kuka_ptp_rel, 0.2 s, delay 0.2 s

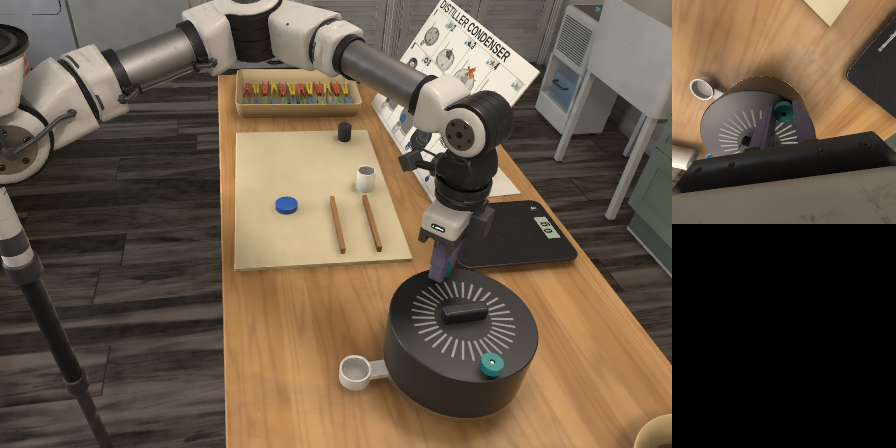R joints -35 102 96 87 78 85 -10, 802 -84 112, 0 1 -100, 65 76 1, 25. Torso joints 688. Base. Camera 560 -615 632, 12 77 -63, 99 -12 5

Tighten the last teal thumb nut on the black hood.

PTP_REL {A1 -0.07, A2 -1.06, A3 -1.11, A4 0.01, A5 1.10, A6 1.01, A7 25.08}
GRIP(0.0)
